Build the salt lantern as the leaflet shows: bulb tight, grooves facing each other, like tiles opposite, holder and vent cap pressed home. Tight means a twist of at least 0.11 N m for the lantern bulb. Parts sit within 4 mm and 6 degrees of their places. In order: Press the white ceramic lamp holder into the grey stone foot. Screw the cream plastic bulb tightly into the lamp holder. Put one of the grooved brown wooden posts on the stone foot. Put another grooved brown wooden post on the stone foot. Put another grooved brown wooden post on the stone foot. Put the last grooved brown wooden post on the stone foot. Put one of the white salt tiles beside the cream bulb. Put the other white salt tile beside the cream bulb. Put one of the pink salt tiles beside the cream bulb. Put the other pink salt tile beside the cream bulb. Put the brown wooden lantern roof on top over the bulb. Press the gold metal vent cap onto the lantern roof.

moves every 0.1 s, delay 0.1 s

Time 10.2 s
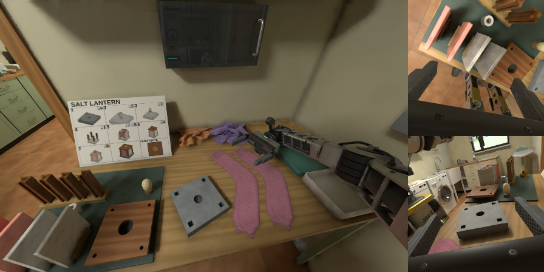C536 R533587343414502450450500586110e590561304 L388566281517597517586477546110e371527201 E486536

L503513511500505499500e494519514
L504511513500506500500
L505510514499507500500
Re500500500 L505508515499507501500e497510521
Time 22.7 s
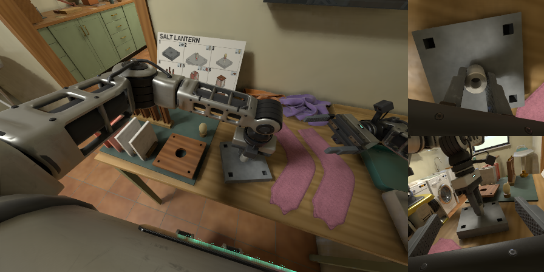C552 R582582316400502496496500600110e613556255 L534609312505599513594499466029e462544320 E514552

L500505499
L500505499
L500506499
hold
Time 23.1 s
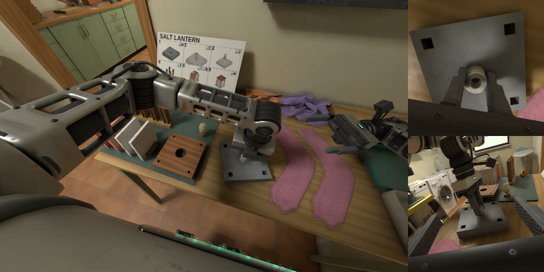C552 R582582316400502496496500600110e613556255 L534610312505599513594499466029e462545320 E514552

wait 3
L500506499
L500507499
L499508499
L499507500
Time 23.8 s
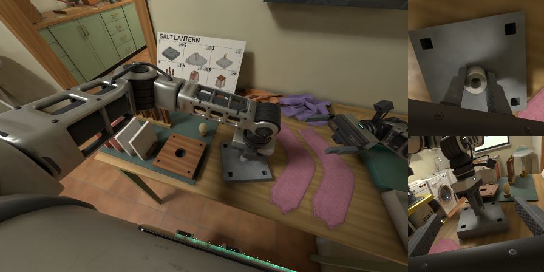C552 R582582316400502496496500600110e613556255 L534610312505599513594499466029e462545320 E514552

L499507499
L499507499
L499508499
L499509499
hold
hold
hold
L500510499
L500511499
L500512499
hold
L500513499
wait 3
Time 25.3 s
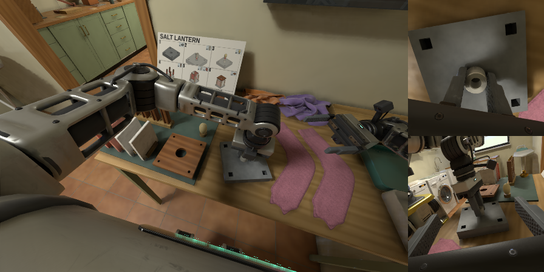C552 R582582317400502496496499600110e614556256 L535611313505599513594499466029e462545320 E514552

L500512499
L500510498
L500508498
L500506498
L501503499
L501501499
L501499499
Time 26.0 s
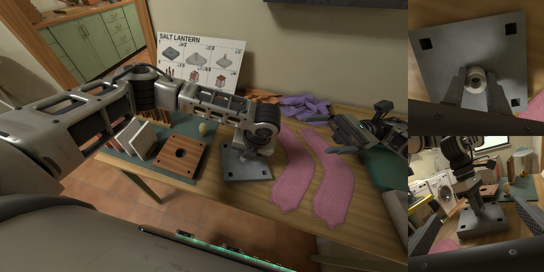C552 R582582316400502496496500600110e613556255 L534611312505599513594500466029e462545320 E514552

hold
L501498499
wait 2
L500499499500500500531
L500500499
L500500499
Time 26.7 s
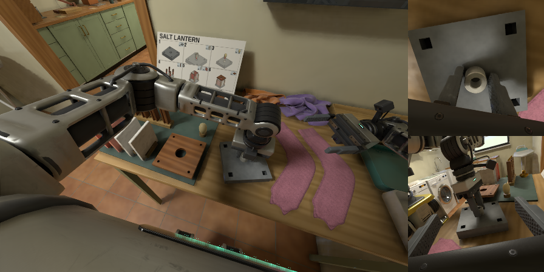C552 R582582316400502496496500600110e613556255 L534611312505599513594500466053e462545320 E514552

hold
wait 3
L500497500500499500500
L500492500499498500500
L500484500499496500500e501489502
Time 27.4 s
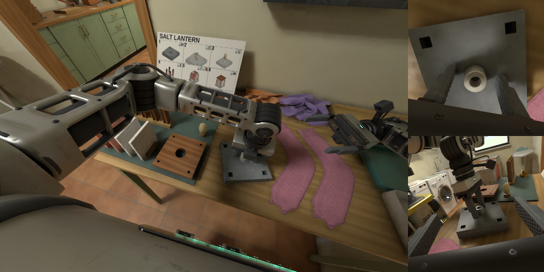C552 R582582316400502496496500600110e613556255 L534610312505599513594500466060e462545320 E514552

L500479501498493500500
L497477503498491501500
L493479506498489501500
L488485509498486500500
